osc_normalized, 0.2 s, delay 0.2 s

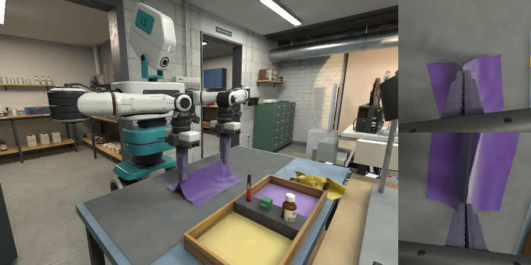R 410 -121 75, 0 0 -100, 100 0 0, 2. L 412 119 78, 1 0 -100, 100 0 1, 2. Base. Camera 892 -532 364, -68 70 -20, 72 70 -1

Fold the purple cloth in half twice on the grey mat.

[-0.077, 0.003, 0.107, 0.000, 0.000, 0.000, 0.95, -0.082, -0.003, 0.117, 0.000, 0.000, 0.000, 0.95, 0.000, 0.000, 0.000]
